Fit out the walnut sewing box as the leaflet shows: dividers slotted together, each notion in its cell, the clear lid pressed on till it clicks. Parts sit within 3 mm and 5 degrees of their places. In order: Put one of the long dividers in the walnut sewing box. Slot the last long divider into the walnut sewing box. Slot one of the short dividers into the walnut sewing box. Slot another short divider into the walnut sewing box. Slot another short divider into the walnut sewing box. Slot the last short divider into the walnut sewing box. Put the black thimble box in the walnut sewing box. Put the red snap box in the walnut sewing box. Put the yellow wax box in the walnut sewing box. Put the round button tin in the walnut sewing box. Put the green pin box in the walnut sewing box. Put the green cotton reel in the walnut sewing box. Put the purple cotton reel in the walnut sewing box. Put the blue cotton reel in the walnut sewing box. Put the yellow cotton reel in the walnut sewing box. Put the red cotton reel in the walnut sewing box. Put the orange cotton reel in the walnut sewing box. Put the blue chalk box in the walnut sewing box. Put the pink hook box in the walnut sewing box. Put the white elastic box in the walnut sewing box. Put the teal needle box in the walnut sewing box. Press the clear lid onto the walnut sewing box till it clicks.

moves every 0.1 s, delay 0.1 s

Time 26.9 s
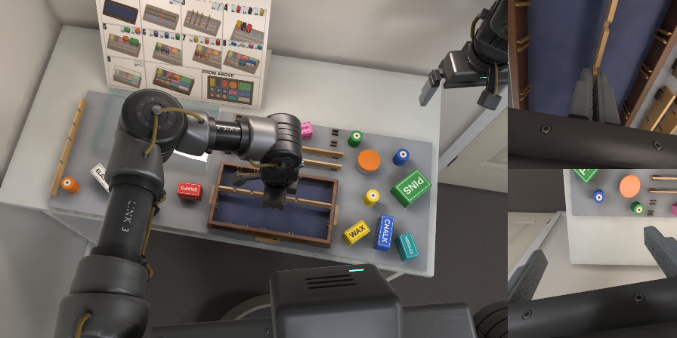C570 R589699358500600500400500492110e631622316 L506768332500600500517500599003e453670330

L500506499
L500506500
L500506500
L500505500
L500504500
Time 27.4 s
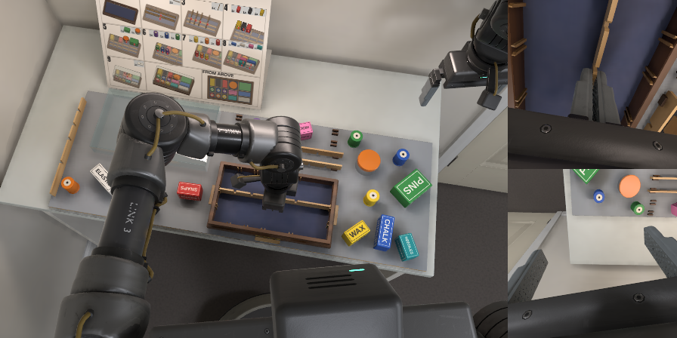C570 R589699358500600500400500492110e631622316 L506771331499600500517500599003e453673330

L500503500
L500502500
hold
hold
L500501500500501500517
hold
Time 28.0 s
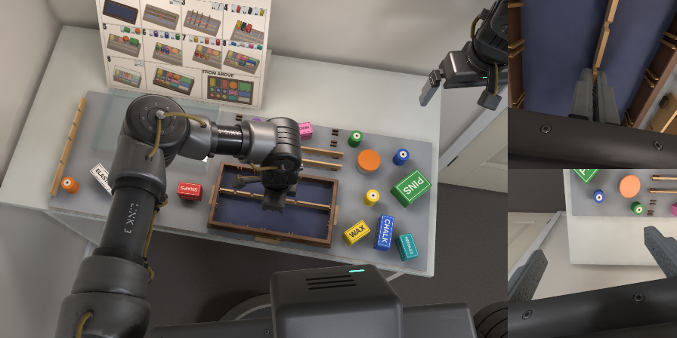C570 R589699358500600500400500492110e631622316 L506772332499600500517500599003e453674329

hold
hold
hold
hold
L500500499
hold
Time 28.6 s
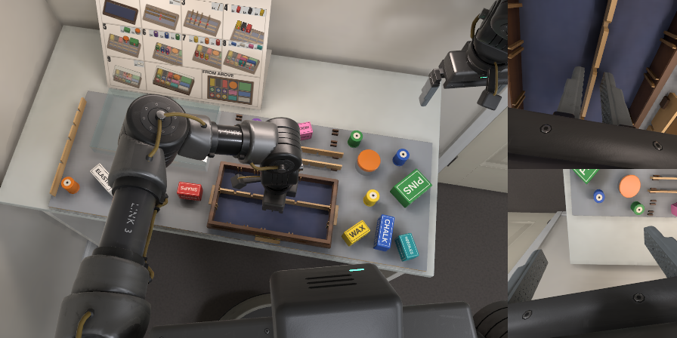C570 R589699358500600500400500492110e631622316 L506772332499600500518500598020e454674329

hold
hold
L500497500
L499493500
L499486500
L500480500
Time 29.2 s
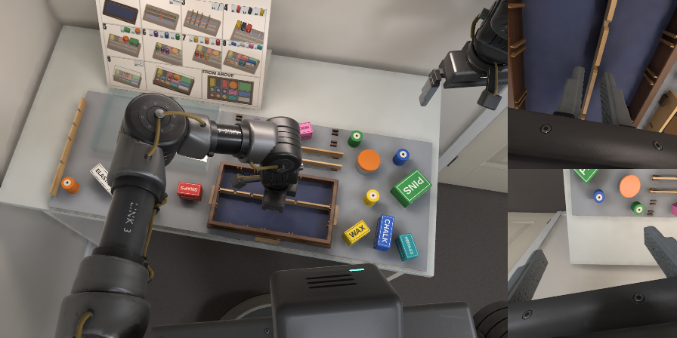C570 R590699358500600500400500492110e631622316 L506771331500600500518500598020e453673329

L500476500
L499474500
L493475502500502500500
L486480504500505500500e485480502
L475486507500508500500
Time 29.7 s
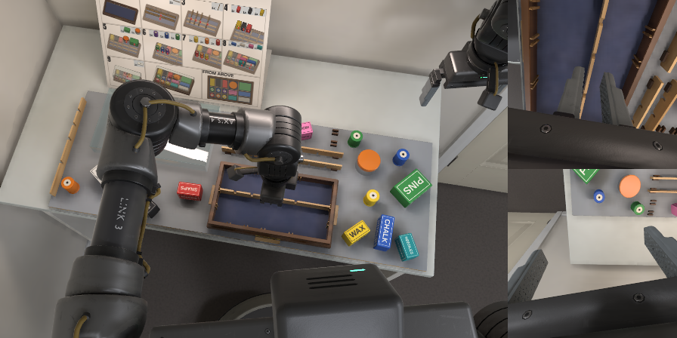C570 R590699358500600500400500492110e631622316 L504758332500600501520499598020e451665331

L467492509499511500500
L459497511499514500500
L455500512500515500500
L454500512500515500500
L455499512500516500504
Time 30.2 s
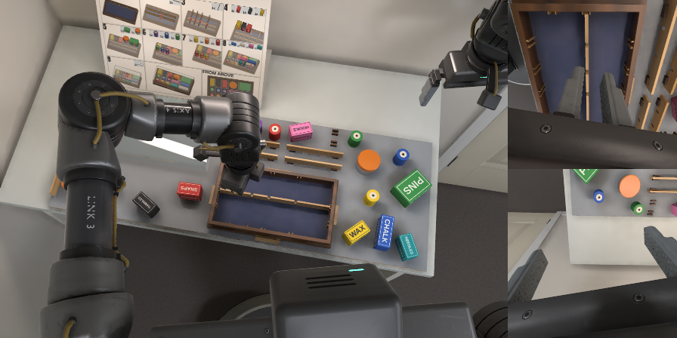C570 R589699358500600500400500492110e631623316 L485756337500600500541500591020e434659330

L455499513500516500500e463489492
L455499513500516500500
L454499513500516500497
L454499513500515500500
L453499513500515500500
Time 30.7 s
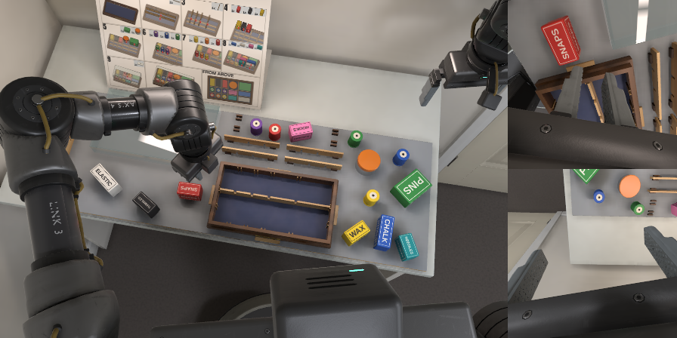C570 R590699358500600500400500492110e631623316 L462755344500600500565500576021e415654326

L454500513500516500500
L454500513500516500500e474492487
L454500513500516500500
L455500513501515500500
L454501512500515500504
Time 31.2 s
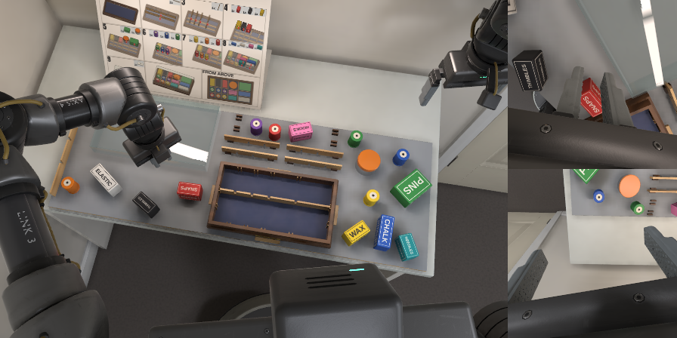C570 R589699358500600500400500492110e631622316 L438755351500600500584500555021e400651319

L454500512500516501500e480503487
L454500512500516501500
L455500512501516500500
L456499514501515500500e486504490
L454500512500515500500
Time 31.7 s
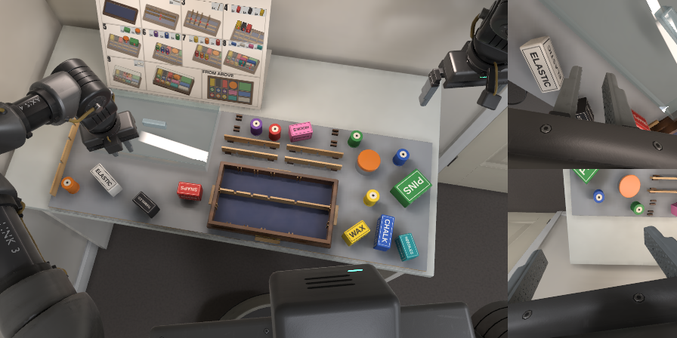C570 R589699358500600500400500492110e631623316 L414755357500600500596499529025e390651312

L455500512500516500500e492506494
L455499513500516500503e494510496
L455500513500516501500
L456501512500515501500
L458502513501515500495e505511504
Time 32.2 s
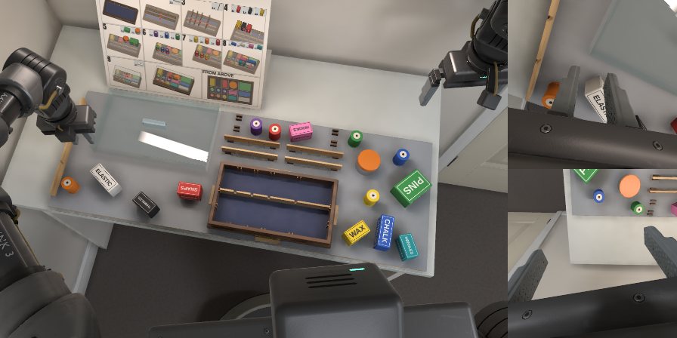C570 R589699358500600500400500492110e631622316 L391755364501600500600499501028e387656310

L465504511501513500500
L473507507500510501500
L484509506500506501500e511517507
R501500499 L492514503
L498517501500501500500
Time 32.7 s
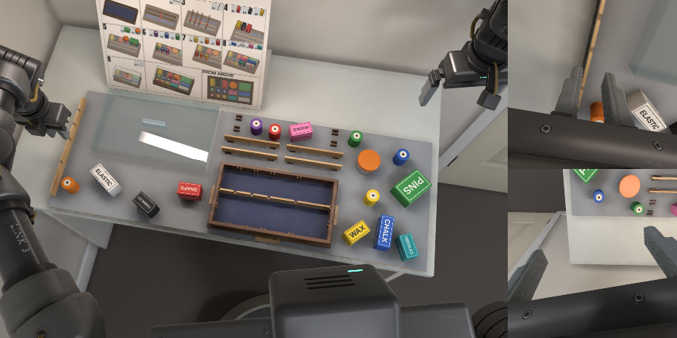C570 R589699358500600500400500492110e631623316 L377759368501600500599499484023e391662313

L499518500
L500516500
R500500500 L500514500
L500509500
L500505500
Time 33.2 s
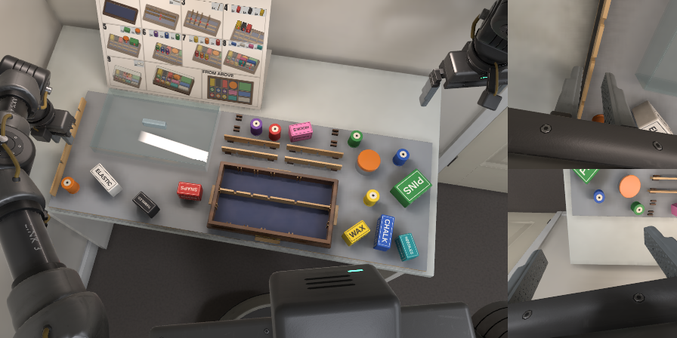C570 R590699358500600500400500492110e632623316 L376767368500600500599499483023e395670315

L500502501
hold
hold
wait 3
L499499498
hold
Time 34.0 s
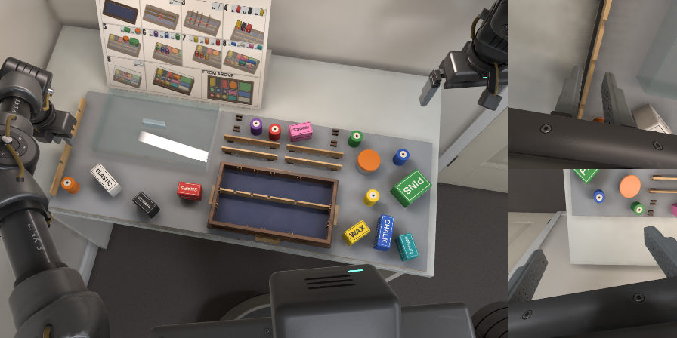C570 R590699358500600500400500492110e631623316 L376768369500600500599500483023e395671315

hold
R499500500
hold
hold
L500502500
